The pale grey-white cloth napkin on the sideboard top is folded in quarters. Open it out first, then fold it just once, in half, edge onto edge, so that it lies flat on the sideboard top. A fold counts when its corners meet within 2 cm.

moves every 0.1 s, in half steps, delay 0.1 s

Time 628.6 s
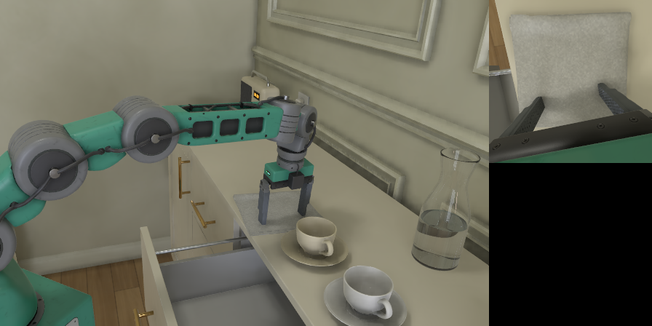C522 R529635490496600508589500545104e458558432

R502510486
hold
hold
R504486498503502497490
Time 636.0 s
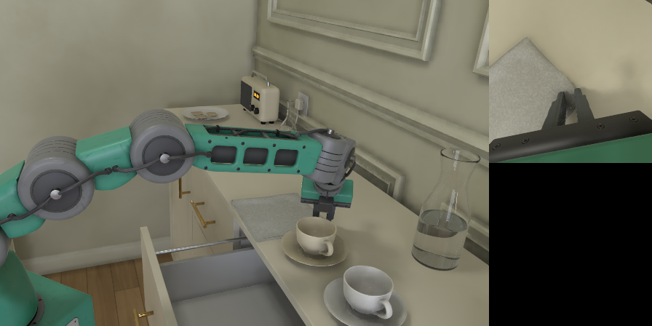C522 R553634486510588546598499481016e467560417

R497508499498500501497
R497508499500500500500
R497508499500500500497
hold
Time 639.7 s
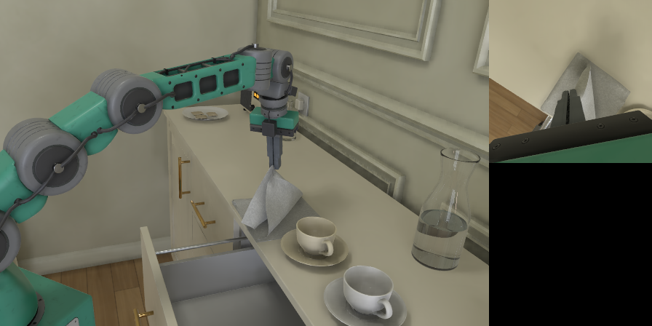C522 R522608512509598515591498458002e449547438

R424520575502518504500
R434536578501518502500
R444544580504518498500
R464548586510518493500
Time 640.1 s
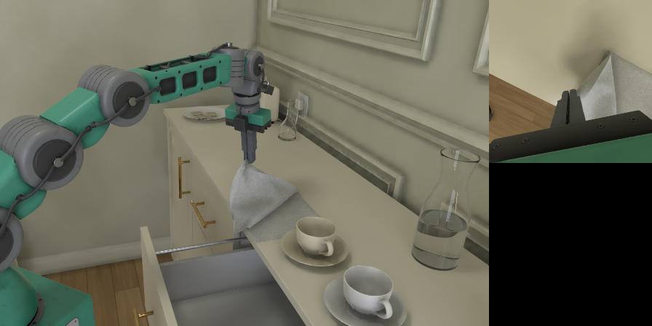C522 R507612528509599514585500447002e442547445

R484540588518516486500
R502530582524514480500
R513526578530514478500
R522524573531514475500
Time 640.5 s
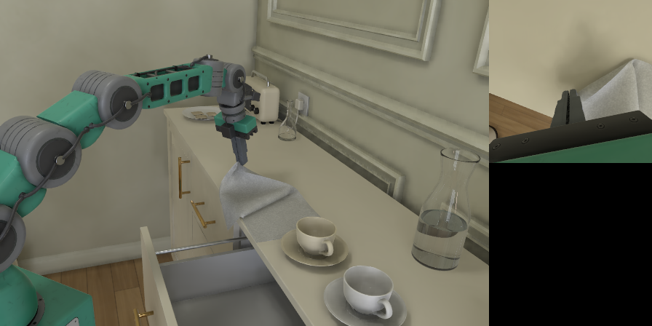C522 R503620543518596523579500439002e437551452

R528522573530514474500
R539522572530514474500
R547522571530514474518
R555522565527514473500
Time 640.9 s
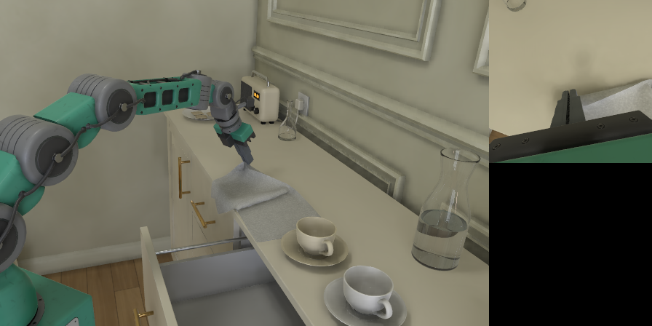C522 R510626559538584539572500430002e434553455

R558524557525514473500
R561526547522514475500
R557526536519512478500
R538516520512506484500
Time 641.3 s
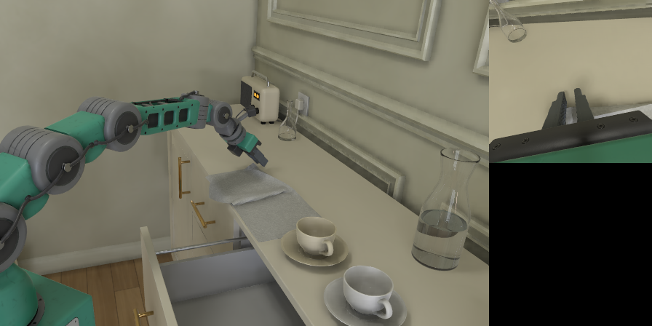C522 R521631570555569547564500423020e434566461

R517506508
hold
hold
hold
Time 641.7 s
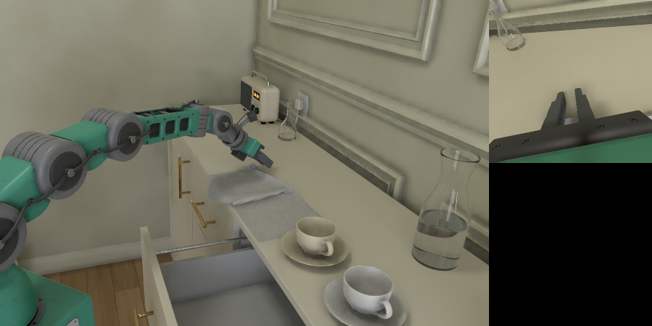C522 R524632572560564548563500423020e434572463

hold
hold
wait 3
R497474497499498503506
R492452492495496504500
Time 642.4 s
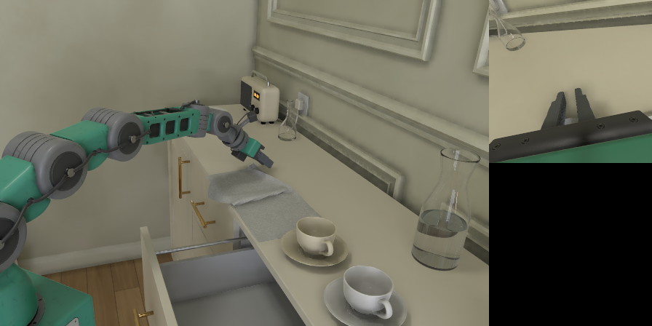C522 R524632572559564548563500423020e434572463

R478452481488488512500
R465480470480482518500
R460494463477476521500
R457498462477474521500
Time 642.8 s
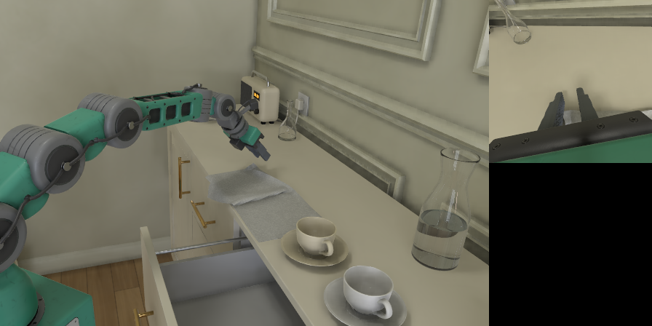C522 R519625568549573547570498429026e435564460

R457502462477474523500
R456504460477474521500
R456514460476472520500
R456524460475474518500
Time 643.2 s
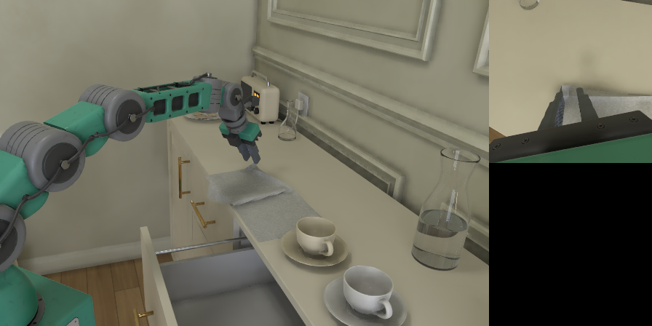C522 R510625560530586542582499443026e438558456

R461540467476478515500
R469546474479482512500
R482542484488490508500
R493530494
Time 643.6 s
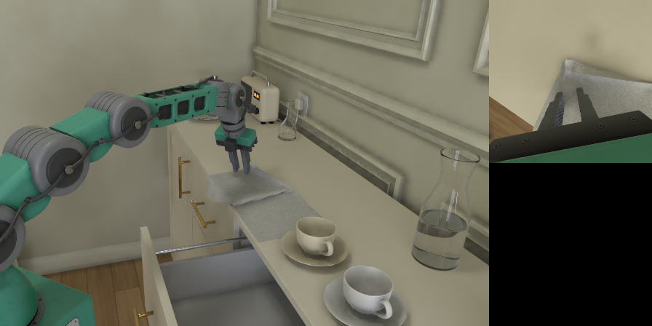C522 R503633554516594531589499455026e440562456

R499516498
hold
hold
R499506498498500501497
R499506498498500501496
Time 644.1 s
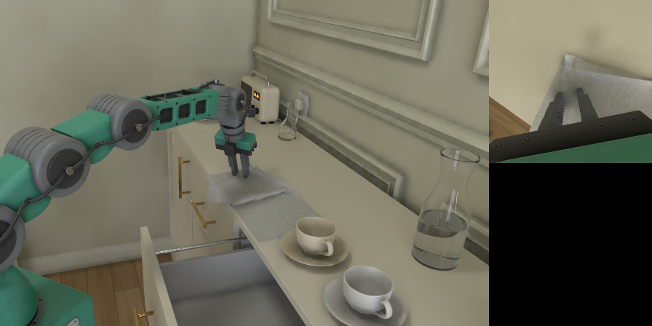C522 R503635554515594531590500456026e440563456

R500506500500500500509
R500506500500500500497
hold
hold
